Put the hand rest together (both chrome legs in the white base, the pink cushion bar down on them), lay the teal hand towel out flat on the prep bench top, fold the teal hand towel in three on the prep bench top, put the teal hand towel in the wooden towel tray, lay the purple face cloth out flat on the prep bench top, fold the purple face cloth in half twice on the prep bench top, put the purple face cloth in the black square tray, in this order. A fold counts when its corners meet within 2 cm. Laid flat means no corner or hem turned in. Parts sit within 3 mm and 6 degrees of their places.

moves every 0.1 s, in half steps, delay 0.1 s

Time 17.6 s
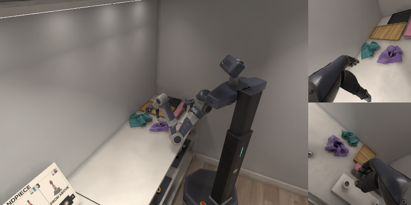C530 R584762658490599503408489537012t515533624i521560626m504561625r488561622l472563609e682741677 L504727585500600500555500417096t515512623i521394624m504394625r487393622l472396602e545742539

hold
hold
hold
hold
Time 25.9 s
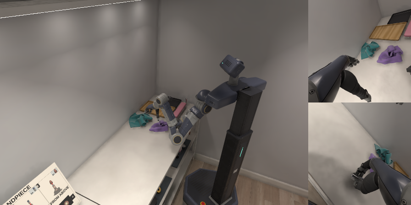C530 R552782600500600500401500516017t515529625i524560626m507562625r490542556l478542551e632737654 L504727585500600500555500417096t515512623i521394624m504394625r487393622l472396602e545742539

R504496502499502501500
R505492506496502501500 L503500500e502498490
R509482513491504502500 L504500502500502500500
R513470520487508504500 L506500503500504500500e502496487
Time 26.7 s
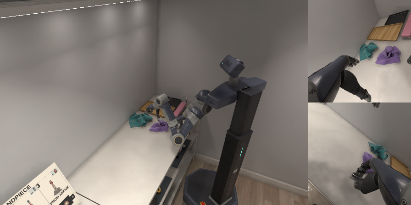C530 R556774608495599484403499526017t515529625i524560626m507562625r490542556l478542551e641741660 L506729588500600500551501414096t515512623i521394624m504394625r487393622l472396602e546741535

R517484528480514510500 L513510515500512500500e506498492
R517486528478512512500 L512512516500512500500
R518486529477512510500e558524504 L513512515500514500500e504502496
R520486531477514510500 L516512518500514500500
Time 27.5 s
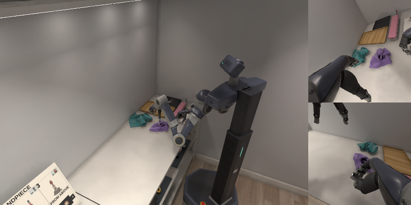C530 R563767620473585455411496546017t516529625i524561626m506561625r490543556l478542551e667753660 L511734596500600500533500405096t515512623i521394624m504394625r487393622l472396602e548742534

R521488532478514512500e554520470 L516514521500514500500
R520488531478514512500 L516514521500514500500
R520492531478512509500 L516514521500512500500
R521492532478512509500 L517514519500514500500
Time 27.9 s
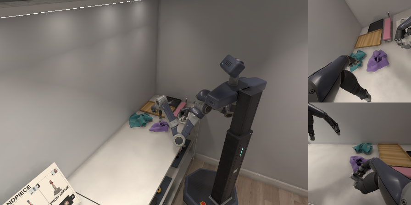C530 R566764627460574445417497556017t516529625i524561626m506561625r490543556l478542551e679758653 L514738601500600500523500403096t515512623i521394624m504394625r487393622l472396602e549744537

R522496531478514512500 L520516519500514500500
R522500531480514513500t501511497 L523520522500514500500
R520500528484512515500e534510445 L526520525500514500500
R517500528488512516500e541498482 L527520527500514500500
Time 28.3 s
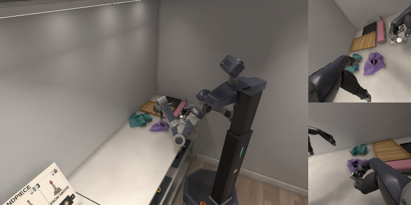C530 R570763634448560439423499564017t516529625i524561626m506561625r490543555l478542551e688762639 L519742606500600500512500401096t515512623i521394624m504394625r487393622l472396602e550746539

R518504529489514515500 L527520527501516501500
R522508531486514515500 L530522527501518501500
R525508531484514518500 L534524529500518500500e510510508
R525506528485514519500 L537526529500518500500
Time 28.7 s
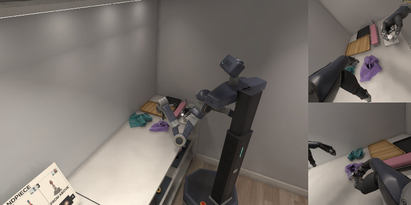C530 R573763640435547440430497572017t515529625i524561626m506561625r490543555l478542551e698760639 L524747612500600500499500400096t515512623i521394624m504394625r487393622l472396602e553749542

R523506528486516518500 L535528527500518500500
R521508529486516518500 L535528527500518500500
R520508531485514519500 L534526529500518500500
R520508531485514519500 L534524531500518500500
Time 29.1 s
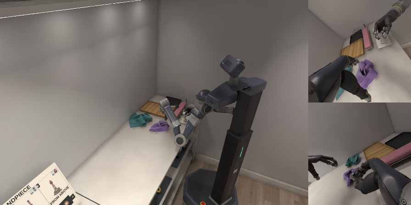C530 R577764647423530444440496580017t515529625i524561626m506561625r490543555l478542551e709755644 L532754619500600500485500401096t515512623i521394624m504394625r487393622l472396602e555752544

R521508532485516519500 L534522531500518500500
R521508529485516519500 L532522530503518500500
R520506528486516518500 L533526527501518499500
R517506525488514516500 L531524526500516500500
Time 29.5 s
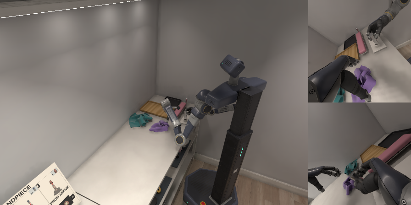C530 R581766655414513451450498587017t515529625i524561626m506561625r490543556l478542551e713746658 L539759626500600500472500404096t515512623i521394624m504394625r487393622l472396602e557754547

R514506522489512515500 L529518523500512500500e500502506
R511504515494508511500 L519512515500508500500
R507500507497504506500 L510508508501506501500
R504498502497502503500 L506504503
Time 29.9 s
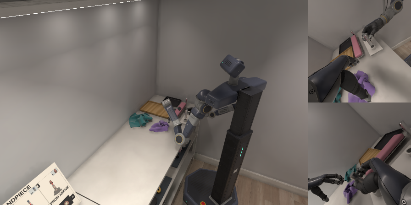C530 R583767659410501457457499590017t515529625i524561626m506561625r490543555l478542551e713744661 L544763630500600500463500407096t515512623i521394624m504394625r487393622l472396602e557754549

hold
R501500499
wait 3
L503498497
R499498499
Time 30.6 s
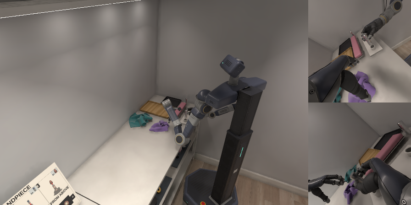C530 R584767660409500458458500591017t515529625i524561626m506561625r490543555l478542551e713744661 L544764631500600500463500407096t515512623i521394624m504394625r487393622l472396602e558754550

hold
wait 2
R501500499
Rt500511497
R499504496501500499500
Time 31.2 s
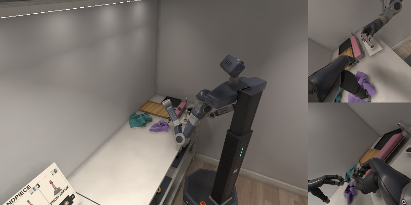C530 R583767660409500458458500591017t515529625i524561626m506561625r490543555l478542551e713744661 L545764631500600500463500407096t515512623i521394624m504394625r487393622l472396602e558754549

R499508496
R499512499499500499500
R500512497499500499500
R500510497500500497500 L501498499
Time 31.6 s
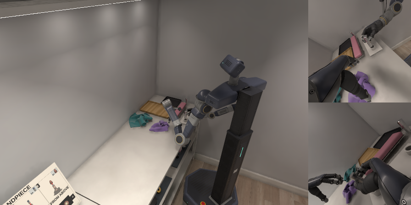C530 R583769659409501458458501591017t514529624i524560626m506562625r490543555l478542551e712745661 L545764631500600500463500407096t515512623i521394624m504394625r487393622l472396602e558754549

R500510497
R500506500
R500502500
hold
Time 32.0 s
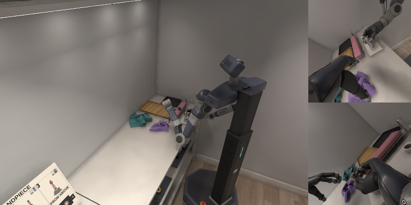C530 R582771659409502458458501591017t514529624i524560626m506562625r490543555l478542551e712745661 L545763631500600500463500407096t515512623i521394624m504394625r487393622l472396602e558754549

hold
R506500500497500497500t503511497
R508502500493500495500
hold
R504498499
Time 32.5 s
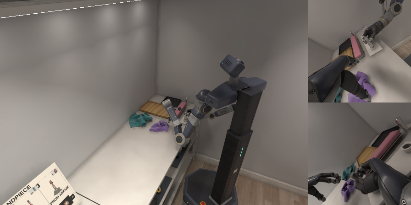C530 R583771659409503458458504591017t515529624i524560626m506562625r490543555l478542551e712745661 L545763631500600500463500407096t515512623i521394624m504394625r487393622l472396602e558754549

R501500499
hold
R501502499
R501506499
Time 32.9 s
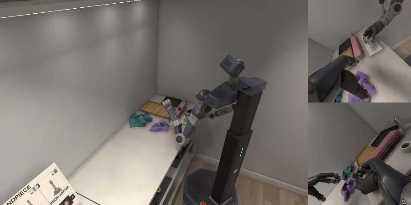C530 R583772660409503458458505591017t515529624i524560626m506562625r490543556l478542551e712745661 L545764631500600500463500407096t515512623i521394624m504394625r487393622l472396602e558754549

R501508499
R501508499
R503510497
R503512497
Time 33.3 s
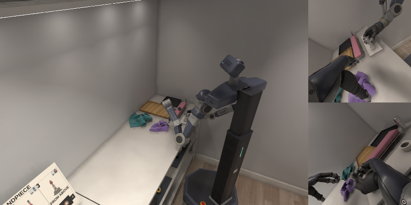C530 R583773660409502458458504591017t516529624i524561626m506562625r490543555l478542551e712745661 L545763631500600500463500407096t515512623i521394624m504394625r487393622l472396602e558754549

hold
hold
hold
R501502499
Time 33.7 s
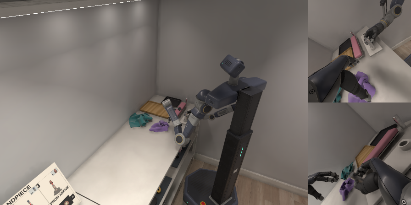C530 R583775660409503458458504591017t515529624i524561626m506562626r490543555l478542551e711745662 L545764631500600500463500407096t515512623i521394624m504394625r487393622l472396602e558754549

R500504497
R501506499
R503506500
R503506500
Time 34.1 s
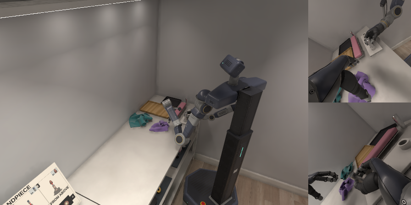C530 R583776660409503458458504591017t515529624i524561626m506562626r490543555l478542551e711745662 L545764631500600500463500407096t515512623i521394624m504394625r487393622l472396602e558754549

R501506499t501510497i498492497
R501504499
R501502499
hold
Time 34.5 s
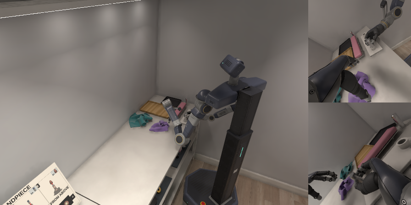C530 R583777660409503458458504591017t515529624i523560625m506562626r490543555l478542551e710745662 L545764631500600500463500407096t515512623i521394624m504394625r487393622l472396602e558754549

Ri499494498
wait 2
Rt501505499i500497499m500498499
Rt500499500i500499500m500499500
Rt500498500i500501500m500502500
Rt500498500i500503500m500503500
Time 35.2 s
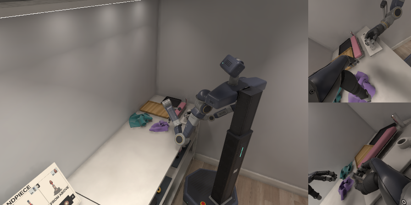C530 R583777660409503458458504591018t514528624i524561626m506562626r490543555l478542551e710745662 L545764631500600500463500407096t515512623i521394624m504394625r487393622l472396602e558754549

Rt500497500i500504500m500504500
Rt500493500i500510500m500509500r500499502l500499501
Rt501486500i500517500m500516500r500498506l501498505
Rt501489500r500499504l500499503
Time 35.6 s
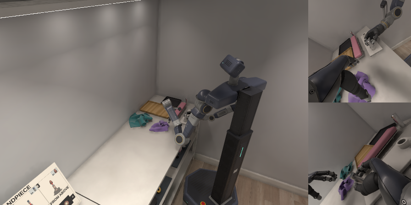C530 R583777660409503458458504591027t514524624i524566626m506567626r490543556l478542551e710745662 L545763631500600500463500407096t515512623i521394624m504394625r487393622l472396602e558754549

Rr500497504l501498505
Rr500499505l500500503
hold
Rl500500502
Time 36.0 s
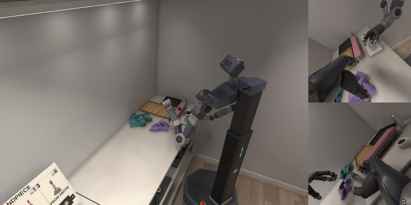C530 R583777660409503458458504591052t515513624i524580626m506581626r490539562l478540557e710745662 L545764631500600500463500407096t515512623i521394624m504394625r487393622l472396602e558754549

Rr500500502
Rr500500501
Rl501500501
hold
Rl500499501
Rl500499501
R503496497502498496500
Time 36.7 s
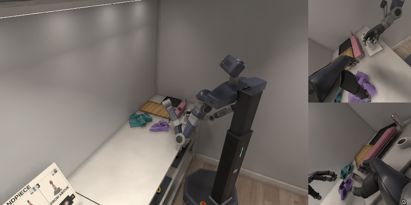C530 R583777660409503458458504591052t515513624i524580626m506581626r490540566l479539559e710745662 L545763631500600500463500407096t515512623i521394624m504394625r487393622l472396602e558754549

R501494499506498492500
R500492500509496486500
R499488499512494481500
R499486499514494477500
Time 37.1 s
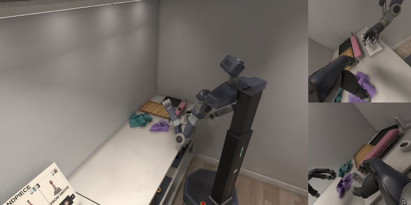C530 R583776660411512456456504590052t515513624i524580626m506581626r490540566l479539560e712745661 L545763631500600500463500407096t515512623i521394624m504394625r487393622l472396602e558754549

R499488496515494475500
R500488494517492477500
R500488497518490478500e479542405
R499492499520490477500e474526451
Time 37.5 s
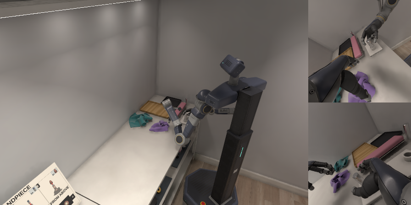C530 R583774659418533454452501588052t515513624i524580626m506581626r490540566l479539560e714753642 L545763631500600500463500407096t515512623i521394624m504394625r487393622l472396602e558754550

R499494499520492477500e478516482
R499494499518492478500e480510499
R500494500518492478500e481506509
R499494499519492480500
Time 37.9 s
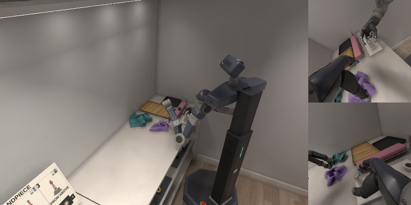C530 R583774659428553455446498584052t515513624i524580626m506581626r490540566l479539560e709757636 L544764631500600500463500407096t515512623i521394624m504394625r487393622l472396602e558754550

R499496499519492480500
R500496497519490480500
R499496496521490478500
R497496497521492478500
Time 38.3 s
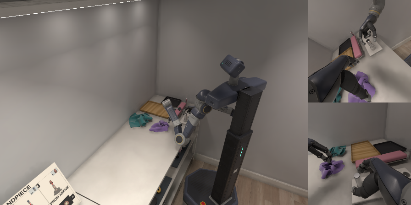C530 R583774659441570460439494579052t515513624i524580626m506581626r490540566l479539560e704759636 L545764631500600500463500407096t515512623i521394624m504394625r487393622l472396602e558754550

R497496497518492478500
R497496497519492480500
R499498496519492480500e454510485
R502500496518492478500e473500527
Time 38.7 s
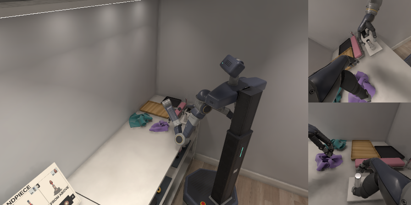C530 R583774659456584469434493575052t515513624i524580626m506581626r490540566l479539560e693763631 L544764631500600500463500407096t515512623i521394624m504394625r487393622l472396602e558754550

R500498497518490478500
R499496499519492480500
R497496497519492480500
R496496496519490480500
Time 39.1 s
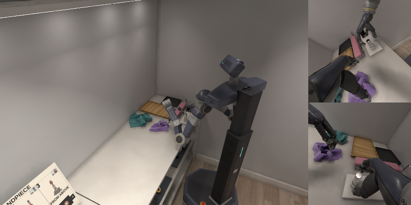C530 R583774659473594479428495569052t515513624i524580626m506581626r490540566l479539560e688761642 L545764631500600500463500407096t515512623i521394624m504394625r487393622l472396602e558754550

R495496494519490480500
R497498494519492480500
R499498496518492481500
R500498497516492482500
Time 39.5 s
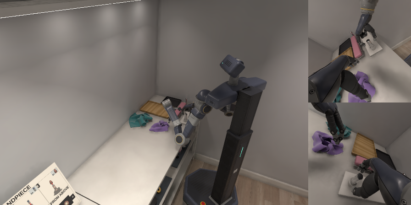C530 R583774659490599492423497564052t515513624i524580626m506581626r490540566l479539560e681757655 L544764631500600500463500407096t515512623i521394624m504394625r487393622l472396602e558754549

R500498497514494485500
R500500497508496490500
R500500497503498494500
hold
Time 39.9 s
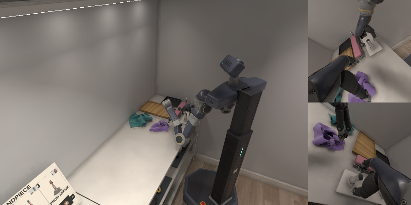C530 R583774659499600500420500560052t515513624i524580626m506581626r490540566l479539560e675753661 L544764631500600500463500407096t515512623i521394624m504394625r487393622l472396602e558754549

hold
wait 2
R503502500t500504500i500496500m500496500
R503504500t500505500i500495500m500494500
Rt500505500i500495500
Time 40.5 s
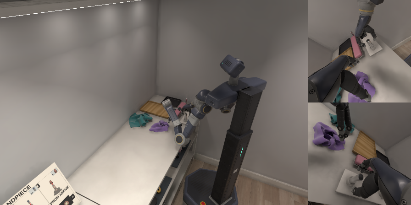C530 R583774659500600500420500560051t515513624i524579626m506580626r490540566l479539560e674753661 L544764631500600500463500407096t515512623i521394624m504394625r487393622l472396602e558754549

R501502499t500504500i500494500m500494500
Rt500504500
Rt500504500
Rt500501500i500498500
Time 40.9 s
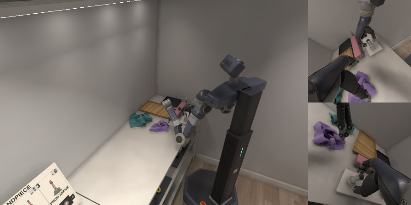C530 R583775659500600500420500560038t515519624i524572626m506572626r490540566l479539560e675753661 L544764631500600500463500407096t515512623i521394624m504394625r487393622l472396602e558754549

Rt500505499i500497499m500497499r500501499l500500498
Rt500504500i500496500m501496500r500501500l501500500
Ri500495500m501495500r500500501
Rt500503500i500496500m500495500r500500501l500500501
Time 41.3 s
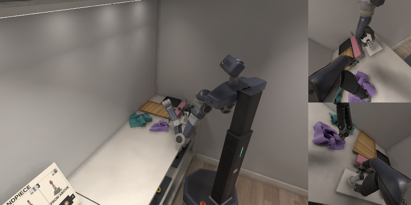C530 R583775659500600500420500560029t515524624i524568625m506569625r490541565l479539559e675753661 L544764631500600500463500407096t515512623i521394624m504394625r487393622l472396602e558754549

Rt499504500i500495500m500495500
Ri500495500m500495500
Rt500503500i500495500m500495500
Rt500504500i500494500m500495500
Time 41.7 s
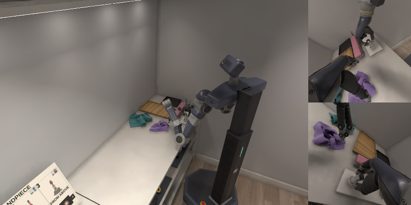C530 R583775659500600500420500560019t515528624i524562626m507562625r490540566l479539560e675753661 L544764631500600500463500407096t515512623i521394624m504394625r487393622l472396602e558754549

Rt500501500i500494500m500495500
Ri500499500m500499500
Rt501506498i499498498m500498498r500500499l500500499
Rt501512497i499497498m500497497r500500497l501500497
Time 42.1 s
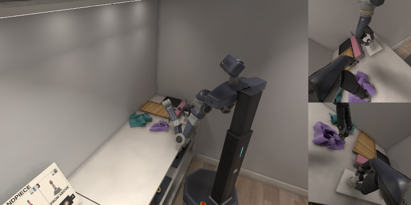C530 R583775659500600500420500560017t515527624i524559626m507560626r490540566l478539560e675753661 L544764631500600500463500407096t515512623i521394624m504394625r487393622l472396602e558754549

Ri499496498
Ri499495499m499495499r500500497l501501497
Rt501512497i499493498m499493498r500500497l501501497
R500500500t502519494i498489496m499489496
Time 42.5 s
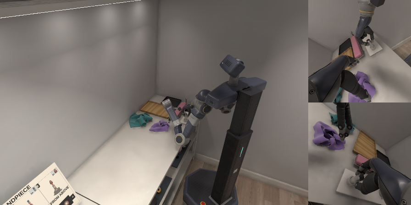C530 R583775659500600500420500560015t515530624i524560626m506560625r490540563l479539556e675753661 L544764631500600500463500407096t515512623i521394624m504394625r487393622l472396602e558754549

R499500501t503524492i498487495m500488494r500500497l500500498
Rt503525491i497487495m500488494l500500498
Rr500501497l500500498
R501500499l500501498
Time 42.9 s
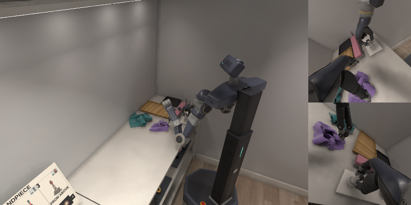C530 R582775659500600500420500560013t515530624i524559625m507559625r490540559l479540554e674753661 L544763631500600500463500407096t515512623i521394624m504394625r487393622l472396602e558754549

R501502499r500501498
R503504500
R503506500r500501498l500501499
R503508500
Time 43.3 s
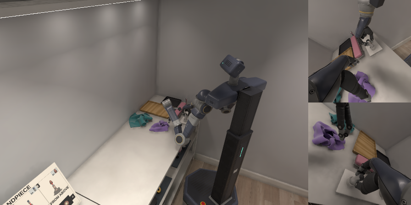C530 R582775659500600500420500560013t515530624i523559625m507559625r490541557l479541552e675753661 L545763630500600500463500407096t515512623i521394624m504394625r487393622l472396602e558754549

R503512500
R503514500
R503516500
hold
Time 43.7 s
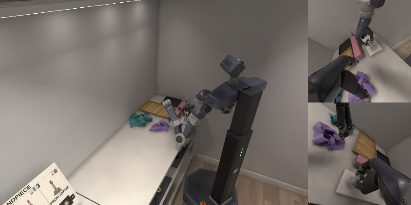C530 R582776659499600500420499560013t515530624i523558625m507559625r490542556l478542551e675754661 L545763630500600500463500407096t515512623i521394624m504394625r487393622l472396602e558754550

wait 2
R503510500
R503506500e500496506
R503502500
R503498500
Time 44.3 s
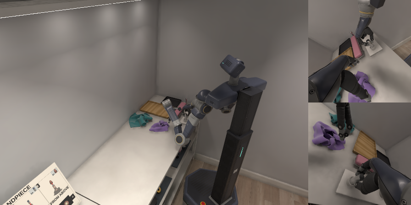C530 R582776659499600500420499560013t515530624i523558625m507558625r490542556l478542551e675753661 L544764631500600500463500407096t515512623i521394624m504394625r487393622l472396602e558754550

R503496500
R504494499
R504492499
R504492499
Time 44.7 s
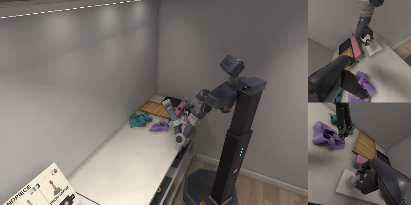C530 R582775659500600500420500560013t515530624i523558625m507559625r490542556l478542551e675753662 L544764631500600500463500407096t515512623i521394624m504394625r487393622l472396602e558754549

hold
hold
Rt501525491i499488496r499501500
hold
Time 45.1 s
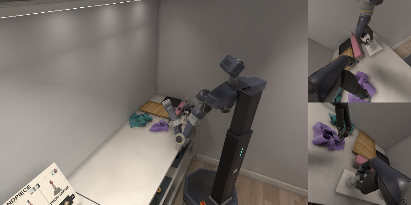C530 R583774659500600500420500560013t515530624i523558625m507559625r490542556l478542551e674753662 L544763631500600500463500407096t515512623i521394624m504394625r487393622l472396602e558754549

hold
hold
hold
hold
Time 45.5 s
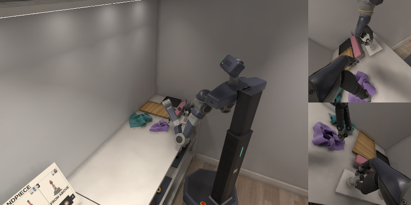C530 R583774659500600500420500560013t514530624i525557625m507559625r490543556l478542551e674753662 L544764631500600500463500407096t515512623i521394624m504394625r487393622l472396602e558754549

R504498499
Rt503526490i497490496
hold
R503500500
R503498500t503523492i497491497m498489496
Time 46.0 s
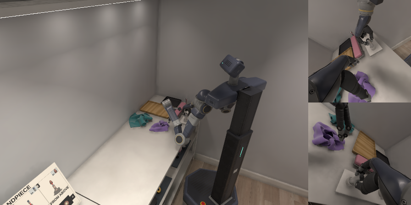C530 R583774659500600500420500560013t514530624i525558625m507559625r490543556l478542551e675753662 L544764631500600500463500407096t515512623i521394624m504394625r487393622l472396602e558754549

R501492499t503521493m498490496
R501488499t503520493i498492497
R503486497t502519494m500491496
R503484497
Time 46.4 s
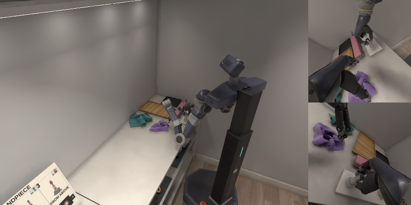C530 R583773659500600500420500560013t515530624i524559625m505559625r490543556l478542551e674752662 L544764631500600500463500407096t515512623i521394624m504394625r487393622l472396602e558754549

R504484499t502518494m500492496
R504486499
R503490497
R500494497
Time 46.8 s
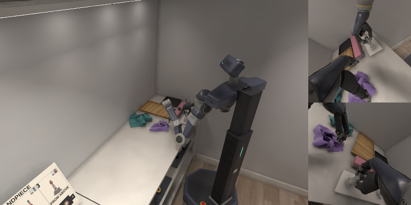C530 R583770659500600500420500560013t515530624i524559625m506559625r490543556l478542551e673752663 L544764631500600500463500407096t515512623i521394624m504394625r487393622l472396602e558754549

hold
Rt501517495m500492497
R503498500
hold
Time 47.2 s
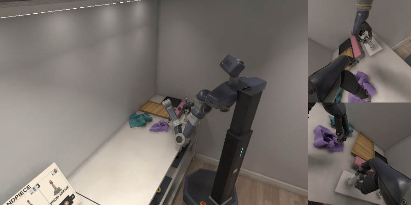C530 R583769659500600500420500560013t515530624i524559625m506559625r490543556l478542551e672751664 L544764631500600500463500407096t515512623i521394624m504394625r487393622l472396602e558754549

hold
R501498501
R501500501
R501504501
